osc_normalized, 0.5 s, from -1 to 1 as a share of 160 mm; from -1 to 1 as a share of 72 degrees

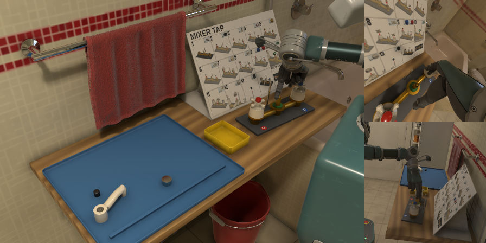R 378 -551 112, 9 0 -100, 5 -100 0, 92, tips 15 -9 124, 21 104 125, 5 92 126, -10 40 66, -21 39 59. Base. Camera 49 486 698, 48 -67 -57, -81 -58 1

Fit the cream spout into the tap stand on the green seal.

[-0.001, 0.012, 0.033, 0.000, 0.000, 0.000, -1.00, 0.000, 0.010, -0.002, 0.012, 0.004, -0.007, 0.000, 0.017, -0.002, 0.000, 0.000, 0.000, 0.000, 0.000, 0.000, 0.000, 0.000, 0.000]
